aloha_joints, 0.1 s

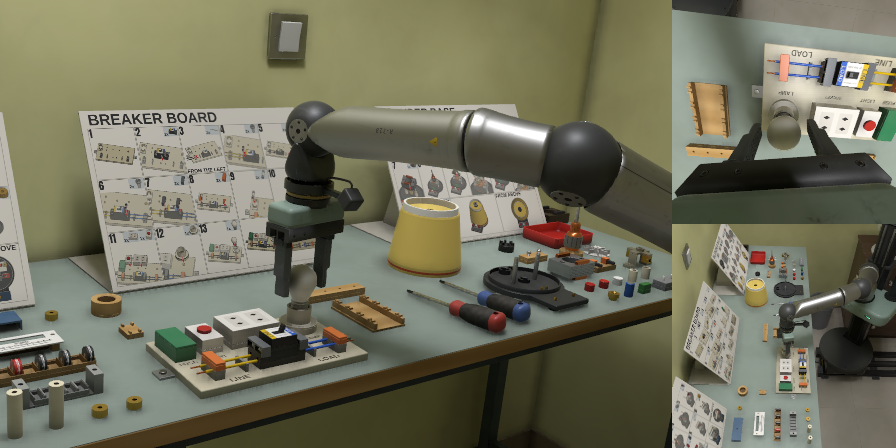R joints -23 64 -66 61 -124 -85 8, 701 -47 82, 0 1 -100, 63 78 1, 65. Torso joints 416. Camera 601 1122 500, 5 -96 -27, -99 -7 9
[-0.403, 1.116, -1.157, 1.059, -2.158, -1.476, 0.147, 0.59, 0.416]

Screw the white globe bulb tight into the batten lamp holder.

[-0.392, 1.100, -1.121, 1.053, -2.192, -1.466, -0.101, 0.59, 0.416]
